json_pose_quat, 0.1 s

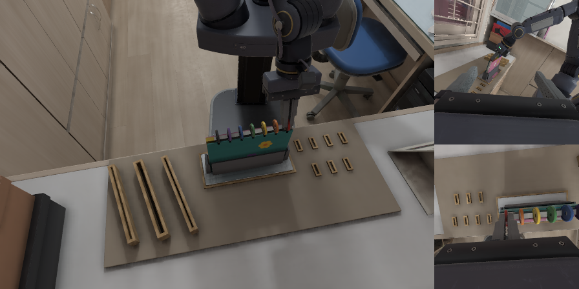R 518 18 186, 32 7 -94, 20 -98 0, 4. L 294 341 339, 48 -88 -7, -83 -47 31, 110. Camera 887 -114 684, -52 -5 -85, -3 100 -4
{"right": {"position": [0.518, 0.018, 0.186], "rotation": [0.016, -0.981, -0.101, -0.166], "gripper": 0.004}, "left": {"position": [0.294, 0.341, 0.339], "rotation": [0.436, 0.679, -0.271, 0.524], "gripper": 0.110}}

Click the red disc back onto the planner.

{"right": {"position": [0.518, 0.018, 0.181], "gripper": 0.000}, "left": {"position": [0.294, 0.341, 0.338], "rotation": [0.436, 0.679, -0.272, 0.525]}}
